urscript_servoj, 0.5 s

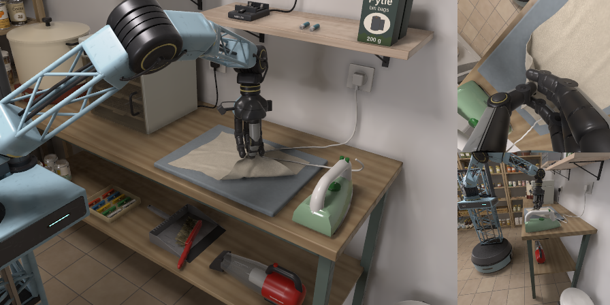R joints -45 54 48 79 -48 73 -37, 335 717 961, 14 -12 -98, -73 66 -18, 0, tips 0 -6 176, 30 -6 173, 0 16 180, -30 -7 174. Torso joints 488. Camera 965 -274 1631, -51 70 -50, 81 59 0
servoj([-0.7857, 0.9403, 0.8368, 1.3853, -0.8445, 1.2790, -0.6431])
rq_move(255)
set_thumb([0.000, -0.006, 0.176])
set_index([0.030, -0.006, 0.173])
set_middle([0.000, 0.016, 0.180])
set_ring([-0.030, -0.007, 0.174])
set_torso([0.488])

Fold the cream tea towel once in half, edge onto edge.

servoj([-0.8487, 0.9738, 0.8201, 1.3245, -0.8675, 1.3237, -0.6306])
set_thumb([0.000, 0.015, 0.164])
set_middle([0.000, -0.003, 0.173])
set_ring([-0.030, -0.008, 0.173])
